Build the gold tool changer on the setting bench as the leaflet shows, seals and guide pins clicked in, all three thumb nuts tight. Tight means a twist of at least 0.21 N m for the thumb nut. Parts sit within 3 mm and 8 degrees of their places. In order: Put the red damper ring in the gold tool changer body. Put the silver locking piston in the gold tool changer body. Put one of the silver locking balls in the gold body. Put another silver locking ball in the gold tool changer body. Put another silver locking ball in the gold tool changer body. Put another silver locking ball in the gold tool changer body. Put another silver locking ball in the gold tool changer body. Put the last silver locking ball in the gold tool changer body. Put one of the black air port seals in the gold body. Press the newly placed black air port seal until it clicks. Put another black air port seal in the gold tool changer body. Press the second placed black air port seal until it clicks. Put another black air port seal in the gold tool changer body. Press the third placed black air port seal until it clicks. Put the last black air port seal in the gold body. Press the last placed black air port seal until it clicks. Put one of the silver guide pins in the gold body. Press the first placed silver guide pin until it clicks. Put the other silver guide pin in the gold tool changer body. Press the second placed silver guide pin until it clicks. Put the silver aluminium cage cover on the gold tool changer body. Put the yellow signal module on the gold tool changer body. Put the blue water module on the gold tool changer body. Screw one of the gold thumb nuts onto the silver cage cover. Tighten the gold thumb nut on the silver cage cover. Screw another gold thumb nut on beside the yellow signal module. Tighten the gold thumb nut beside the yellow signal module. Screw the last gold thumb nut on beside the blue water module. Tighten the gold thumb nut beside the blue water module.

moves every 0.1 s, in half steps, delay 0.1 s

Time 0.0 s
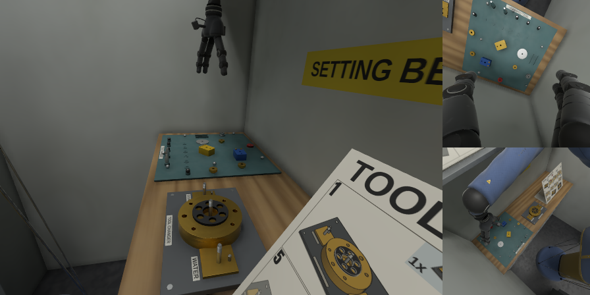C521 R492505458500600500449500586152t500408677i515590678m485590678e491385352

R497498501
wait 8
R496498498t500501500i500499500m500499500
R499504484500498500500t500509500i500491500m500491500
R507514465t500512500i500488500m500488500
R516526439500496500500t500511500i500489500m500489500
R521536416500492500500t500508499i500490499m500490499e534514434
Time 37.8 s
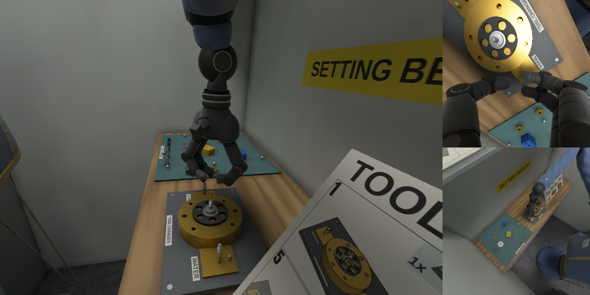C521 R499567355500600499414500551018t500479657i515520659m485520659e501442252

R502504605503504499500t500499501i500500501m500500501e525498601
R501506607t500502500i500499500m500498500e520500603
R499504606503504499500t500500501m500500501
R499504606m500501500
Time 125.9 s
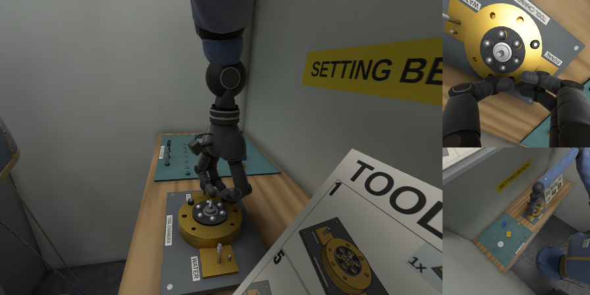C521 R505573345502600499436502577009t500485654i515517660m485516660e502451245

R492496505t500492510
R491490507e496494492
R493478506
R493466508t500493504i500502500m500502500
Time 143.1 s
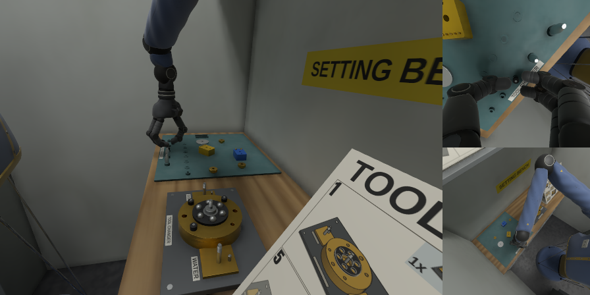C521 R453576430500600500427500431016t500480659i515518660m485518660e497439344

hold
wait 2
R497514501e499506508
R497526501e502516513
R497526503
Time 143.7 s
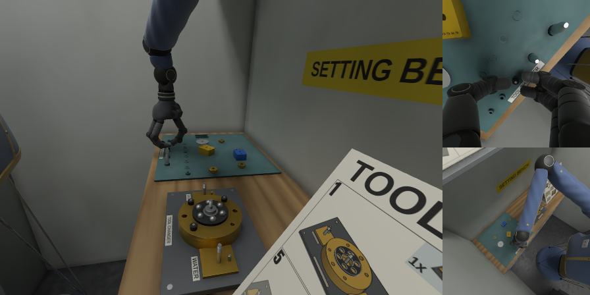C521 R453578430500600500427500431016t500480659i515518660m485518660e497440345

R497518501
R496510499
R496502499
hold
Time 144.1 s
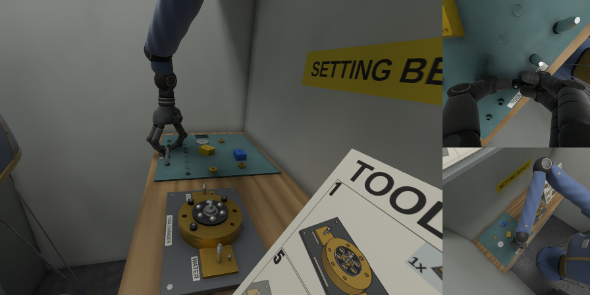C521 R453582430500600500427500431016t500480659i515518660m485518660e498443346

Rt500504500i500496500m500496500
Rt500505500i500495500m500495500
Rt500505500i500495500m500495500
Rt500504500i500495500m500495500
Rt500499500i500495500m500499500
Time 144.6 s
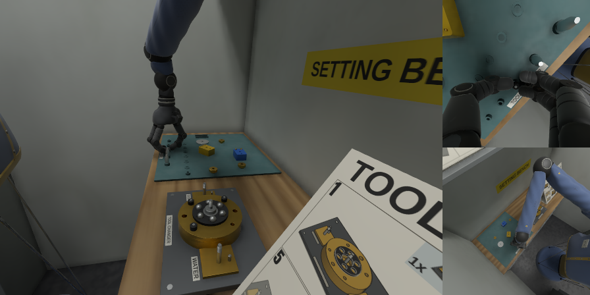C521 R453582430500600500427500431008t500484659i515514660m485514660e498443346

Ri500495500
R497498501t500500499i500498499m500499499
Rt500503499m500498499
Rt500504498m500497499
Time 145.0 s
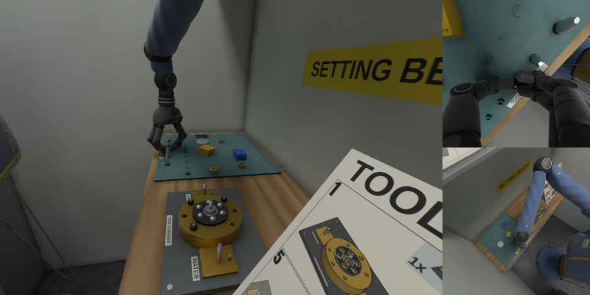C521 R453581430500600500427500431006t500483659i515509660m485514660e498443346

hold
hold
R497488501
R498476499t500502499
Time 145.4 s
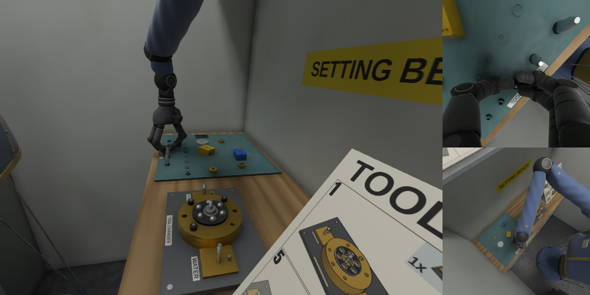C521 R453581430500600500427500431004t500485658i515509659m485514661e498443346

R500464494i500499500
R506458485500498500500
R521456461500494500500
R535460434498490499500e512468421
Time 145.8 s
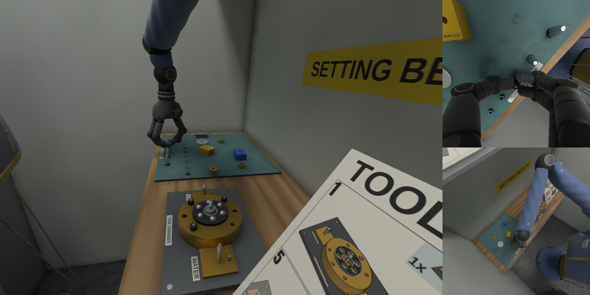C521 R454575429500600500428500431004t500485659i515509659m485514661e498438342

R544470416498488499500e515474407
R546480410500488500500e518484398
R546488410500486500500
R546490410498486499500
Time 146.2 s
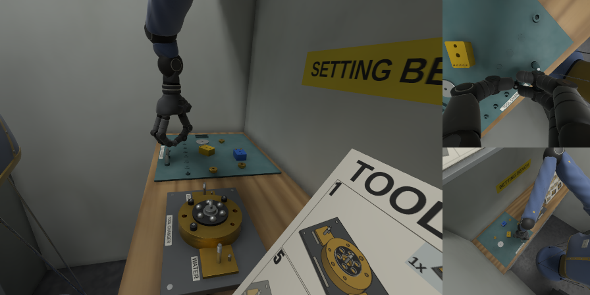C521 R463569412500600501434501425004t500485659i515509659m485514661e501433322

R548492409498488499500e510498397
R548490409498488499500e507500394
R546490408498486499500e502502394
R546490408498486499500e499504393
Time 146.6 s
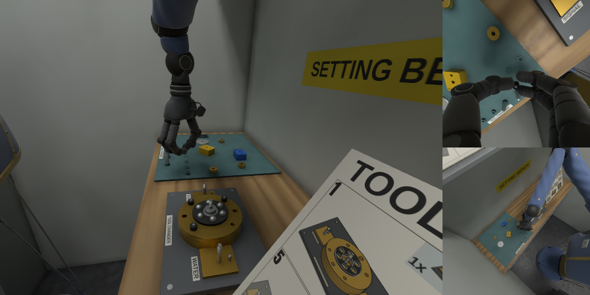C521 R474567392500600501442501419004t500485659i515509659m485514661e504432299

R548492411498488499500e496508394
R548490411498488499500e492510395
R548490411498486499500e488512393
R546490408498486499500e483514394
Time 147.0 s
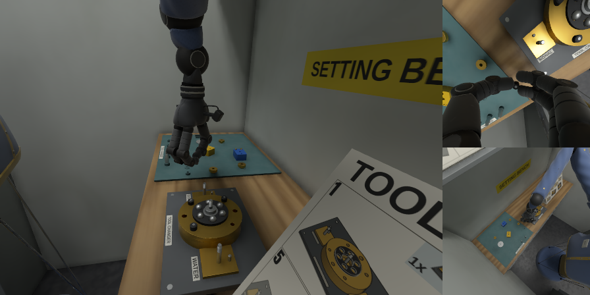C521 R485565371500600501450500413004t500485659i515509659m485514661e503433274

R546490408498488499500e479518394
R548490411498488499500e476520397
R546492408498486499500e474524403
R546490410499486497500e471524404
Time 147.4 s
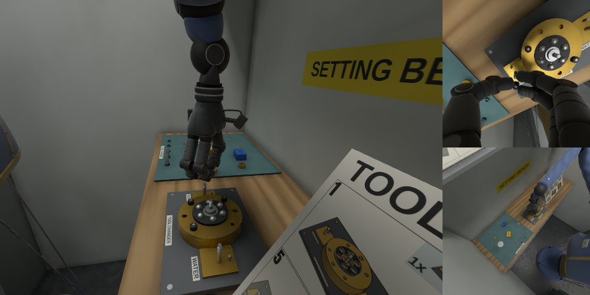C521 R497564351500600501459500409004t500485659i515509659m485514661e498436250

R546492415499488497500e470528412
R542498421498490499500e472530424
R536504432496490499500
R528510446496492499500
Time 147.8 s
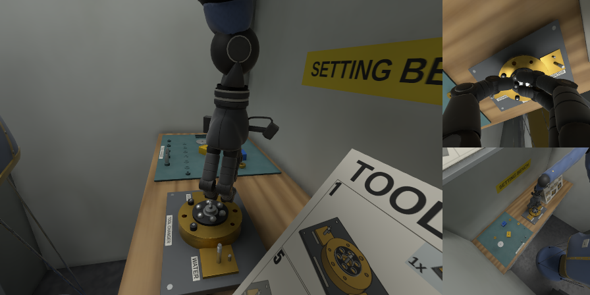C521 R507563332500600501468501405004t500485659i515509659m485514661e492442230

R519516466498496499500m500496498
R508518484499498497500
R502512494
R498506499
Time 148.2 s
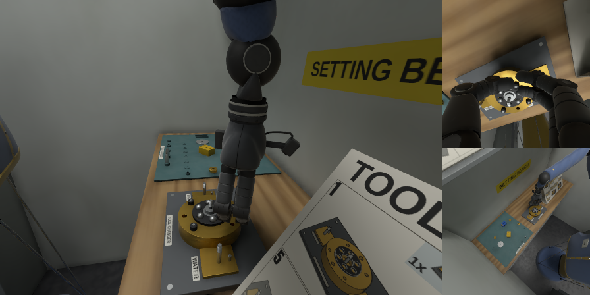C521 R512567324500600500473500404004t500485659i515509659m485514661e490447223

hold
hold
hold
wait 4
R497502501
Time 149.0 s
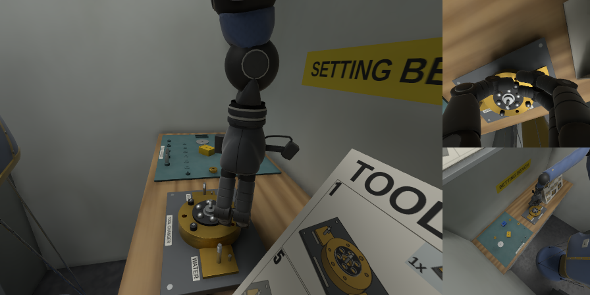C521 R512568323501600500473500404004t500485659i515509659m485514661e490447223

R497508501
R497512501
R497514501e507524494
R498514499e507532492
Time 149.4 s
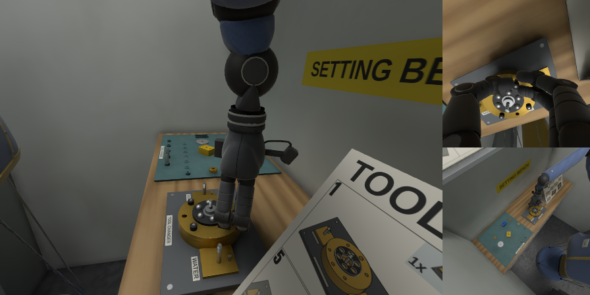C521 R512571324501600500473500404004t500485659i515509659m485514661e491448224

R498512499e505530491
R497506501e503522491
R497500501e501510496
hold
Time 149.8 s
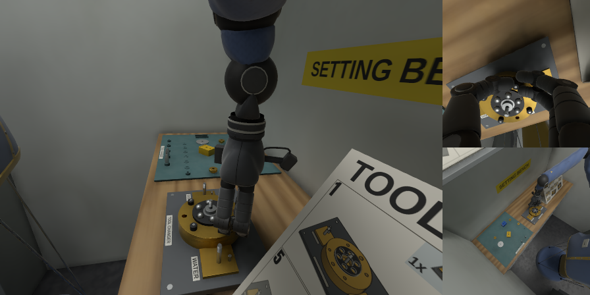C521 R512573323501600500473500404004t500485658i515509659m485514660e492453223

hold
hold
Rt500501500m500498499
Rt500500501m500499500
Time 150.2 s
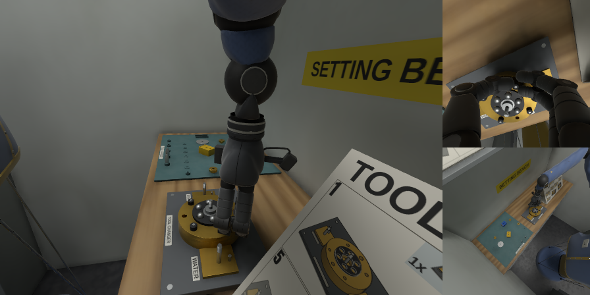C521 R512573323501600500473500404004t500485658i515509659m485514660e492453223

Rt500498500i500502500m500502500
Rt500497500i500503500m500503500
R497498501t500496500i500504500m500504500
Rt500498500i500505500m500502500
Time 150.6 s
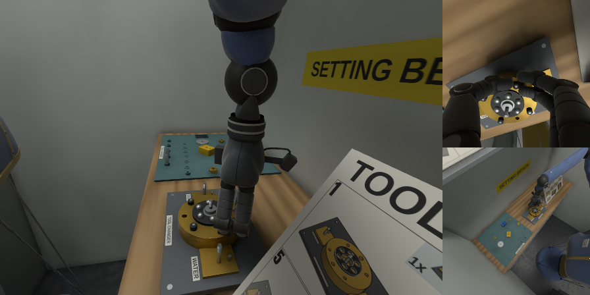C521 R512573323501600500473500404008t500483659i515510659m485516660e492453223

Ri500505501
Rt500501500
hold
hold
R496484501i500501500
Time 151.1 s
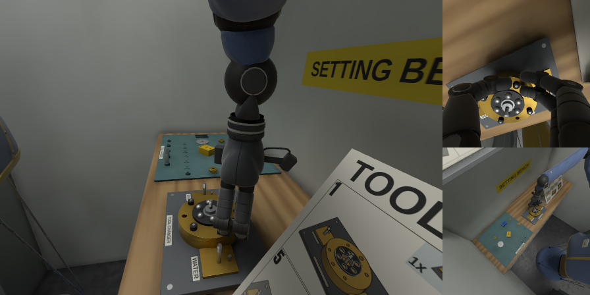C521 R512573323501600500473500404012t500482659i515516660m485517660e492453223

R494472498
R484478490
R476492483m500499500
R482504485
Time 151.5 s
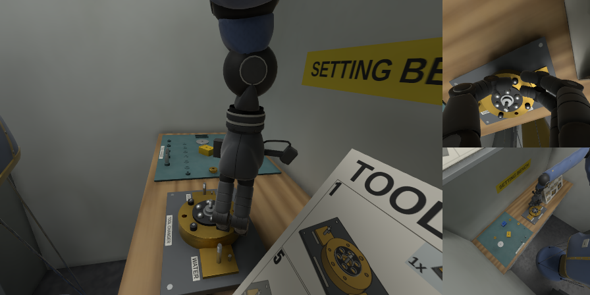C521 R511570322501600500473500404012t500482659i515516660m485517660e491453221

R492512493
R497516501
R498512506
R496512505
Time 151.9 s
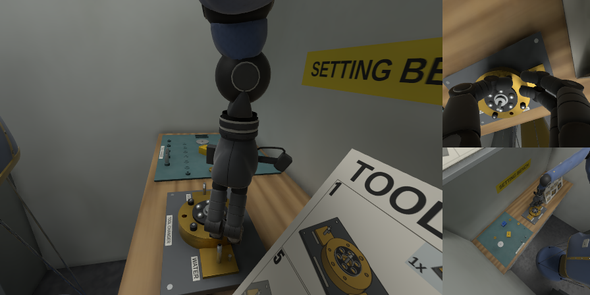C521 R509572320501600500473500404011t500483658i515516660m485516660e490455219

R497516503t500498502
R497520501t500496504e505506504
R496522499
R497520497t500494507
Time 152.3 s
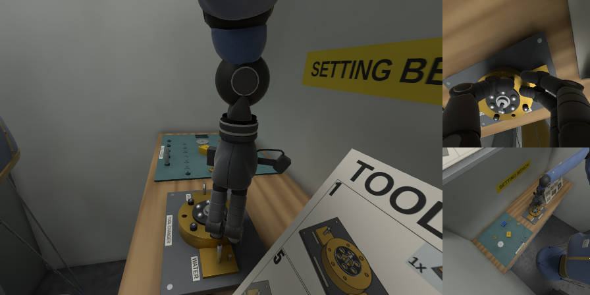C521 R509573322501600500473501404008t500485654i515516660m485516660e491455220

Rt500493508
Rt500492509
Rt500491510
R497516497t500491511
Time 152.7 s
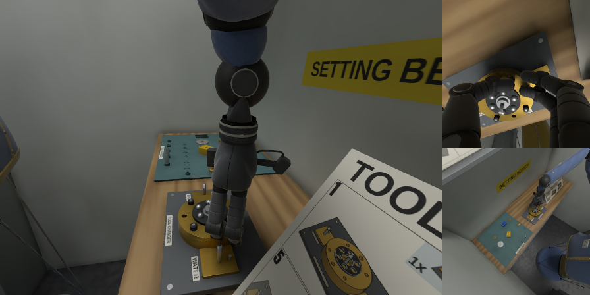C521 R509574322501600501473501404008t500486653i515516660m485516660e491455220

R495508496t500490512
R496500494t500489513
R495494492t500488512
R494490493
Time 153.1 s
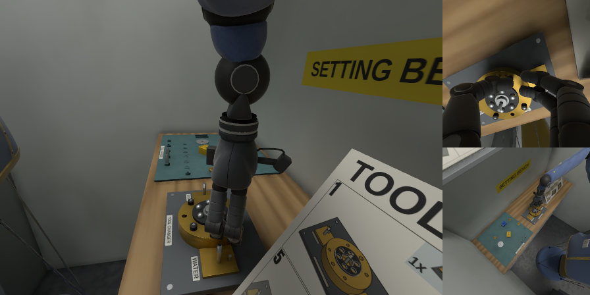C521 R509572321501600501473501404011t500483659i515516660m485516660e490455219

R495480496t500490507
R493466506t500490505i500502500m500502500
R480458531t500497499e504470523
R463460559499502502500t500505494e516456550
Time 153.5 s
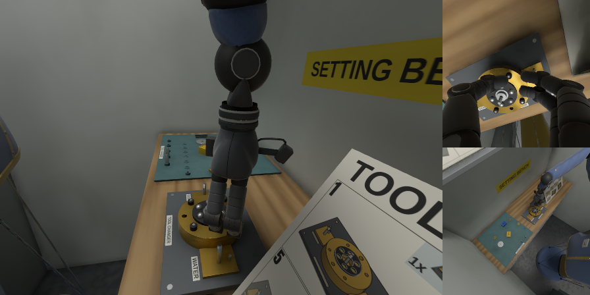C521 R508567321501600500473500404022t500472667i515517660m485517660e489454218

R453470581t500507493e527456572
R447486591500502500500t500506495e533464585
R446498595500504500500t500503497e535470590
R446500595e535476596
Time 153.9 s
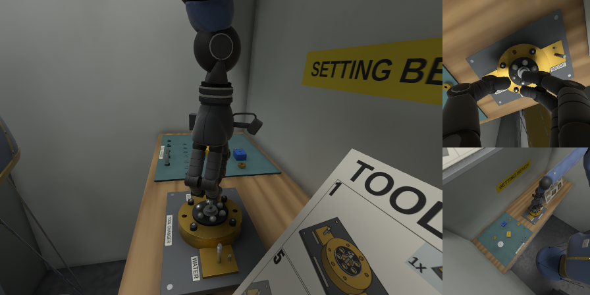C521 R498563339501600499471500404017t500479660i515518660m485518660e494443234

R446500595502502501500e531478596
R444500595502504501500e526482599
R444500595e523486600
R445500597502502501500e520488603
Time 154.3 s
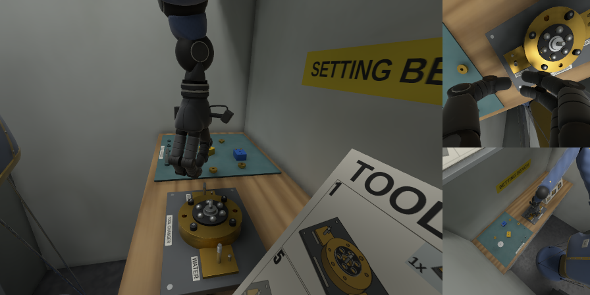C521 R486563359501600499468499405016t500480659i515518660m485518660e501436258

R446500595502502501500e515490604
R444502595502504501500e513496603
R444500595e509496603
R446500595502504501500e503498603
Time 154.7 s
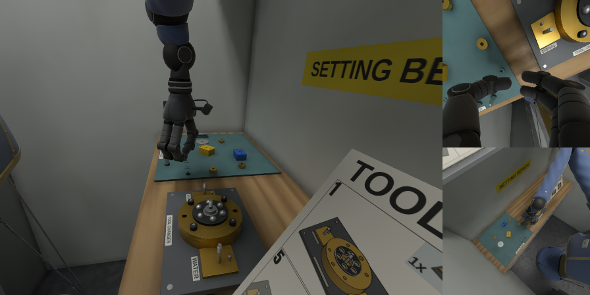C521 R475564380501600499466499406016t500480659i515518660m485518660e504432284

R445500597e498500604
R444502595502502501500e496504603
R447502593502504501500e493504600
R449506586e490510592
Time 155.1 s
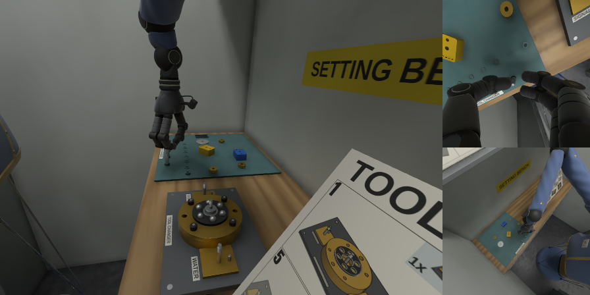C521 R463564401501600499464499407016t500480659i515518660m485518660e503431309

R456510573502502501500e490514579
R465514560
R477516540
R485520522
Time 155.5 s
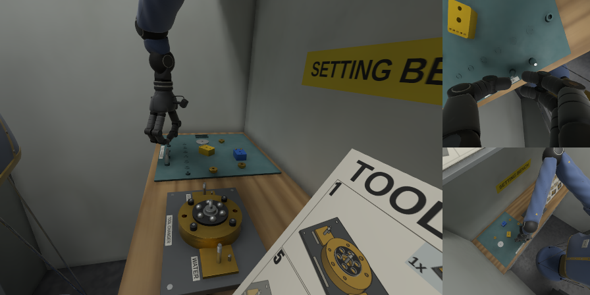C521 R454567416500600499463499407016t500480659i515518660m485518660e500432328

R492514510
R495508502
hold
hold
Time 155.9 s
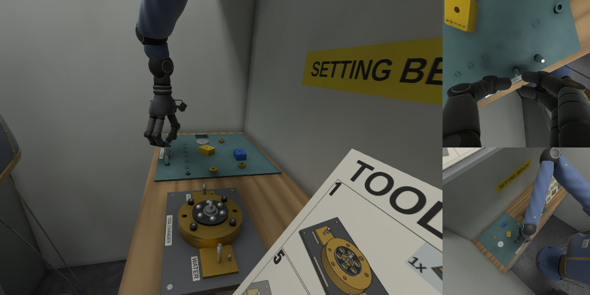C521 R453570417500600500463500407016t500480659i515518660m485518660e500435332

hold
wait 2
R497512501
R495528502
R495536502
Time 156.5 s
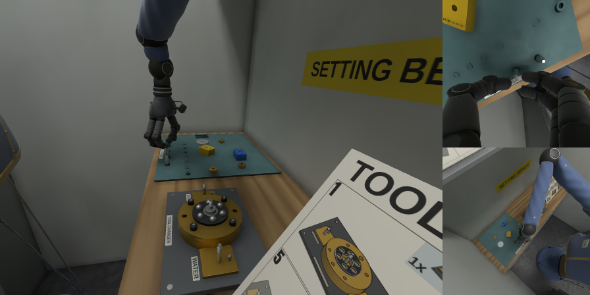C521 R453573417500600500463500407016t500480659i515518660m485518660e500436333

R497536501
R497528501e505518510
R497518501
R498508499
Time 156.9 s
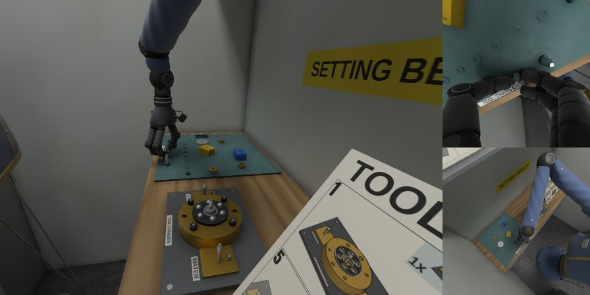C521 R453580418500600500463500407016t500480659i515518660m485518660e501441336

hold
hold
Rt500504500i500496500m500496500
Ri500495500m500495500
Rt500504500i500495500m500495500
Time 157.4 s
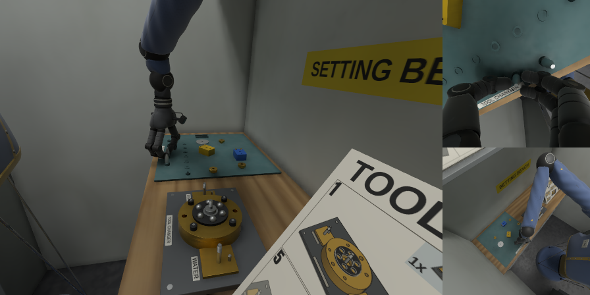C521 R453581417500600500463500407015t500481659i515518660m485518660e502442336

Rt500504500i500495500m500495500
Rt500499500i500499500m500495500
Rm500495500
R497498501t500500499i500498499m500500499
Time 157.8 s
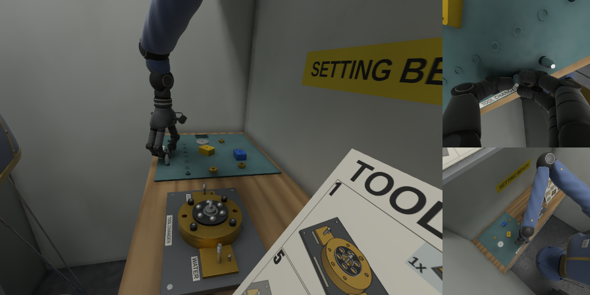C521 R453581418500600500463500407006t500484659i515514661m485511660e502442336

Rt500503499i500497499m500500499
Rm500500499
Rt500503499i500497499
hold
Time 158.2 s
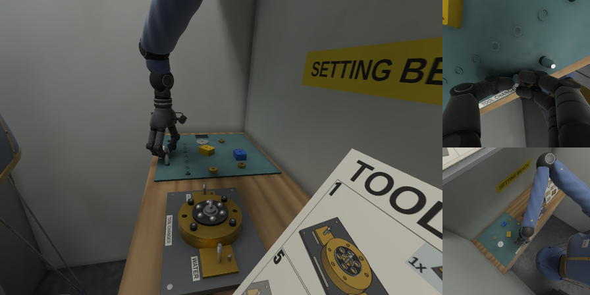C521 R453581418500600500463500407005t500484658i515513661m485510659e502442336

hold
R497488501
R498474499
R498460493
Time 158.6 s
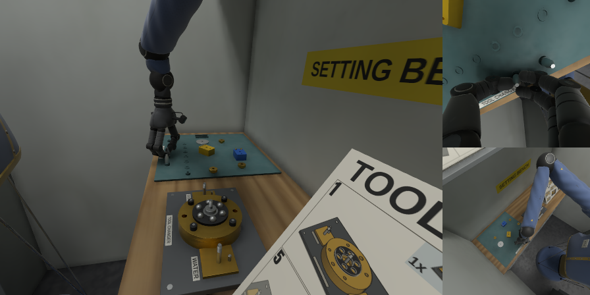C521 R453580418500600500463500407005t500484658i515514661m485510659e502441336

R502452482
R513452452
R524456422e509472405
R531470405e512480392
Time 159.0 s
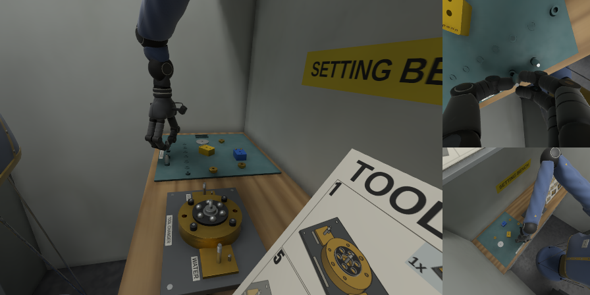C521 R455571412500600500463500407005t500484658i515513661m485509659e502436327

R532484401e513492388
R533492397e510500385
R533492397
R532492397
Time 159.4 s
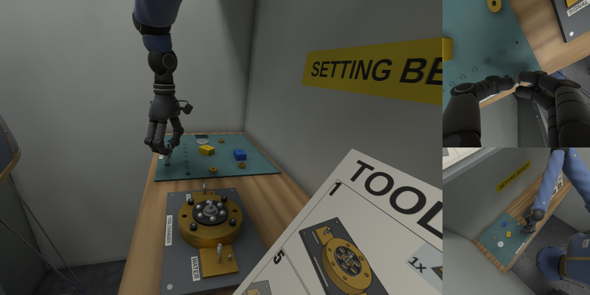C521 R463567391500600501463501407005t500484658i515513661m485509659e504432302

R532492397e498510378
R533492397e490510377
R533492399498498499500e486516376
R533492399e480522374
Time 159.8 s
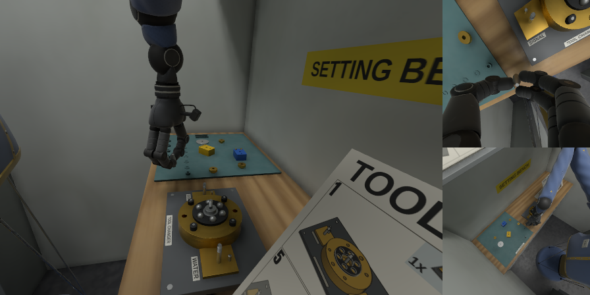C521 R470565368500600501463501407005t500484658i515513661m485509659e504434274

R533492399e475526371
R533494399e470534374
R531496405e467536386
R525502420i500496498m500499500e470536402
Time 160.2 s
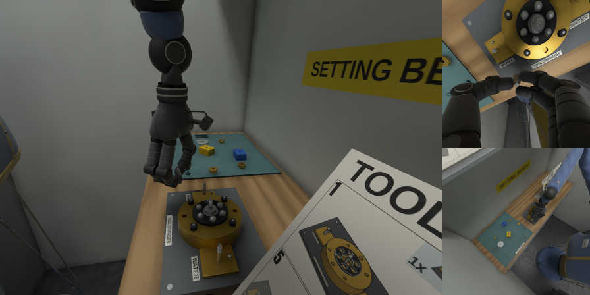C521 R478564345500600501464501407005t500484658i515513661m485509659e498440246

R520506435
R514512456
R508516477
R503514491
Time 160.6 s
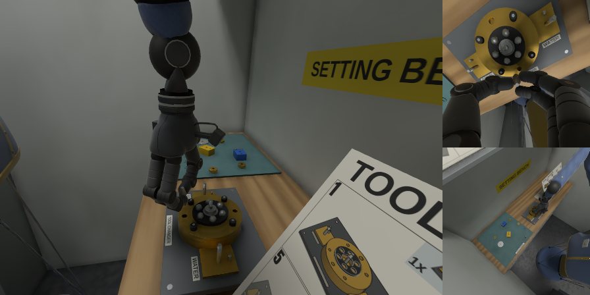C521 R483566331500600501464501407004t500484658i515513661m485509659e493447228

R499506497
hold
R497498501
hold
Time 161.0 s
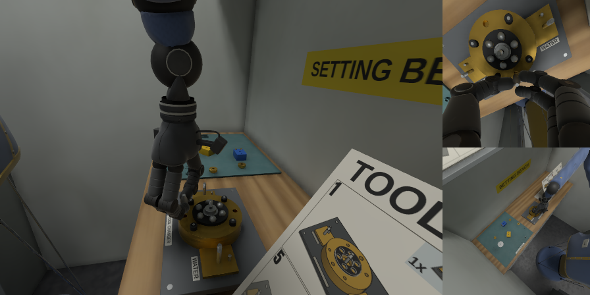C521 R484569329500600500464500407004t500484658i515513661m485509659e493449227

hold
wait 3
R497502501494498500500
R499506502489500502500
R499510504491500501500
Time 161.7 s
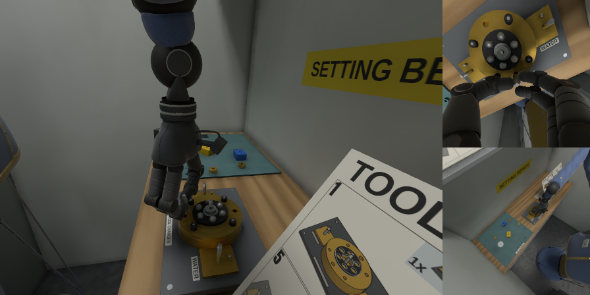C521 R484569329500600498464498407004t500484658i515513661m485509659e494448230

R497512503
R496510499
R496506499
hold
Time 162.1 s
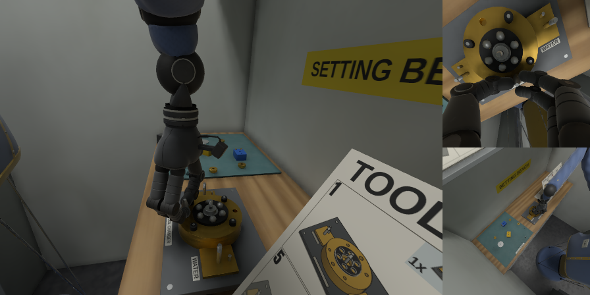C521 R484572329499600494464495407004t500485658i515513661m485509659e496448234

R497500501
hold
hold
hold
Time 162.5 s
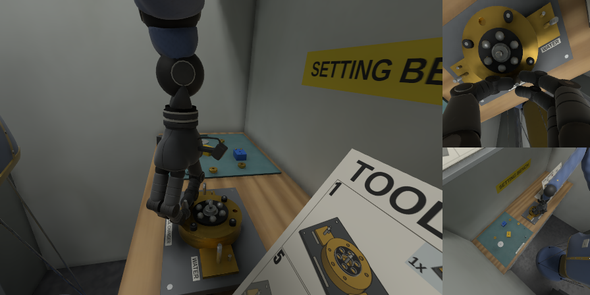C521 R484572329500600494464495407004t500485658i515513661m485509659e496448234

Rt500501500i500498499
Rt500501500i500499500
Rt500498500i500502500m500502500
Rt500497500i500503500m500503500
Rt500496500i500504500m500504500
hold
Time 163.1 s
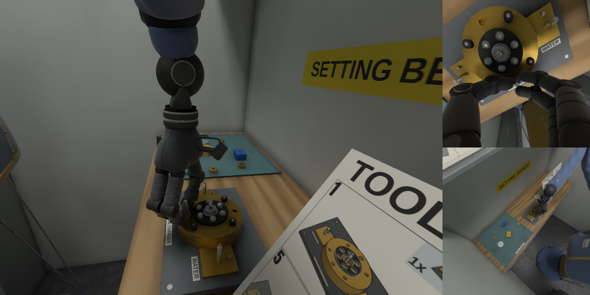C521 R484573329500600494464495407007t500483658i515515661m485510659e496448234

Rt500499500m500505500
Rt500501500i500500499
Rm500504500
hold
